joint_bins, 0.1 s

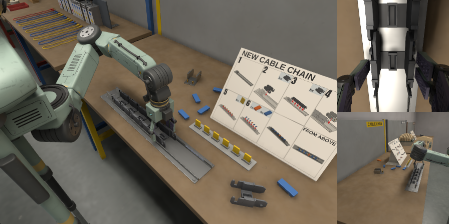R joints -45 107 77 135 -111 -87 -1, 516 -143 38, 0 0 -100, 100 -1 0, 70. Torso joints 611. Base. Camera 182 -585 643, 47 57 -67, 75 -67 -4

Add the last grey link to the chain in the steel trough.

128 129 124 126 125 126 129 150 128 128 128 128
